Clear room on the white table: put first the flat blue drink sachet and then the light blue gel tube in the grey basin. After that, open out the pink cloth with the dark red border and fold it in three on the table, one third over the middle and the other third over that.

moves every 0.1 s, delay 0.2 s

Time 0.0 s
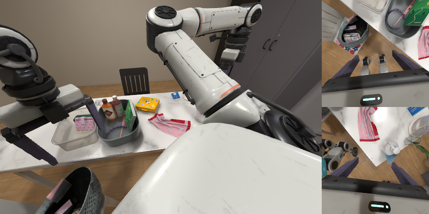C540 R567568365500600500558500581128e499509333 L435579296500600500558500581128e418505223

hold
R492501507501502501500 L495499492
R479502517503506503500 L487498479
R468502526505510504500 L478496468
R463502531505511505500 L474495461
R461504534506512506500 L473495458e480493457
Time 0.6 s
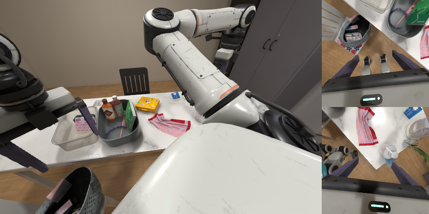C540 R560569370497600503564499577128e498510332 L432579290500600500558500581128e415505219

R461506535507512506497 L472495457e483494456
R464510536508512506500 L472494456e484498455
R468515538510513506495 L472495456e486501455
R474521539511513507500 L472495457e489503456
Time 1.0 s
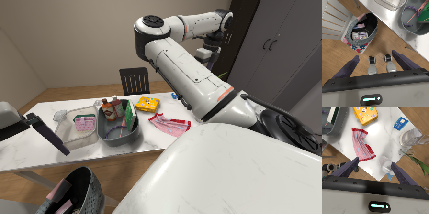C540 R543571385491599513577499564125e492514330 L420576271500600501558499581128e406502199

R479526539511512507494 L472495457e492504456
R485530538512512506500 L475495462
R489533537513512505495 L480496470
R493535536513511505500 L488498481
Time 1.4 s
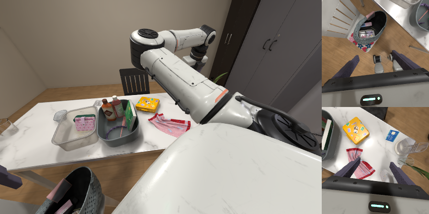C540 R532582402485594530588499548114e488520329 L407574252500600501558499581128e401503178

R495536536513511505495
R496536537513511504500
R497536537513511504497
R499535537512509503500 L499500500
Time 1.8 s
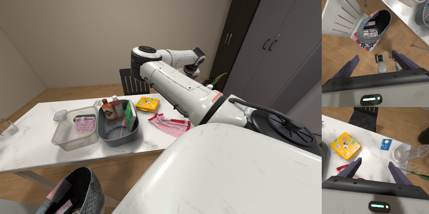C539 R528595416484587547594499534104e487529331 L403573245500600501558499581128e400505169

R502534537511508503500
R504533538510507502500 L500500500
R505532539509505501500
R507532539508504501500
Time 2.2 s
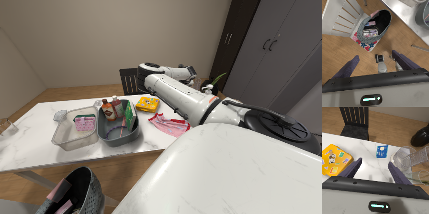C540 R527613435488576564598500519101e489541334 L403573245500600500558500581128e400505170

R509532539508504501500
R509528536507503500500
R508523530506502500500
R505514519504501500500
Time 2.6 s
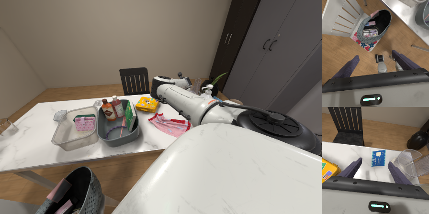C540 R529627452490568573599501512101e499555340 L403573245500600500558500581128e400505170

R503505508
R502500502
hold
hold
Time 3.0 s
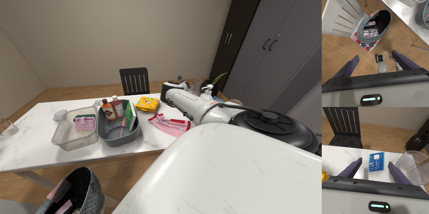C540 R530632459491565576599500511101e508562343 L403573245500600500558500581128e400505170

hold
R501510509
R500519516
R501521513
R500518507
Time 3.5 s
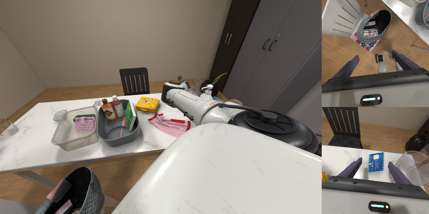C539 R531634461491564576599500511101e512563344 L403573245500600500558500581128e400505170

R499516504
R500515503
R500509502
R499501501
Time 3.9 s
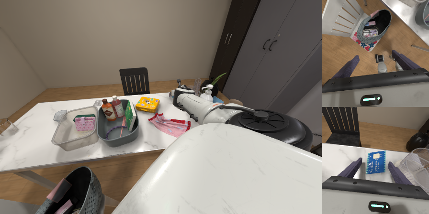C539 R530642464491564576599500511101e523570345 L403573245500600500558500581128e400505170

hold
hold
hold
hold
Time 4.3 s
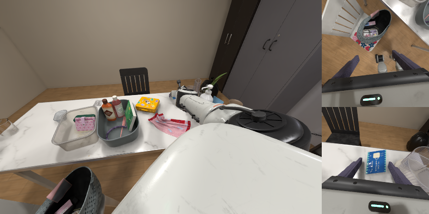C540 R530644465491564576599500511101e525571345 L403573245500600500558500581128e400505170

R500500500500500500493
hold
hold
hold
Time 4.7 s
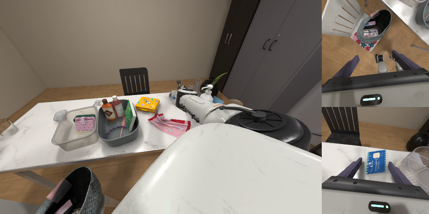C540 R530644465492564576599500511101e525571345 L403573245500600500558500581128e400505170

hold
R500500500500500500493
hold
R500500500500500500493
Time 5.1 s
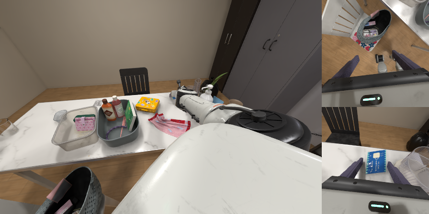C540 R530644465491564576599500511094e525571345 L403573245500600500558500581128e400505170

hold
R500500500500500500493
hold
R500500500500500500493
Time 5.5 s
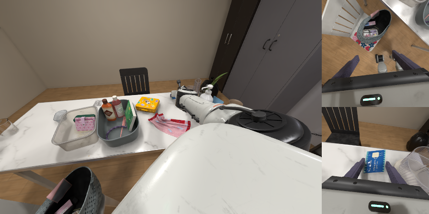C540 R530644465491564576599500511073e525570345 L403573245500600500558500581128e400505170

hold
R500500500500500500493
hold
R500500500500500500493
